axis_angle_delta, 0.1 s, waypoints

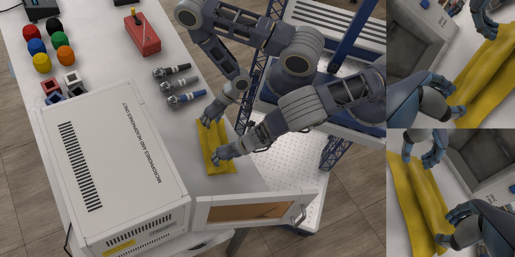R 299 -352 39, 3 -2 -100, 82 -57 4, 31, tips 13 17 104, 17 61 105, 3 61 106, -10 61 102. L 430 -269 40, 2 -4 -100, -45 89 -4, 31, tips 12 -17 105, 18 -61 105, 3 -61 105, -11 -61 102. Camera 1101 -214 1395, -48 -13 -87, -34 94 5

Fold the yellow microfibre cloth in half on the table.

right position: 0.6 -0.5 0.0; rotation: 0.33 0.29 -0.90 5.0; gripper: 2.2; thumb: 0.0 0.4 0.0; index: 0.0 -0.5 0.0; middle: 0.0 -0.6 0.0; ring: 0.0 -0.5 0.0
left position: 0.5 -0.8 0.0; rotation: 0.84 0.36 -0.41 2.5; gripper: 2.2; thumb: 0.0 -0.4 0.0; index: 0.0 0.4 0.0; middle: 0.0 0.5 0.0; ring: 0.0 0.5 0.0
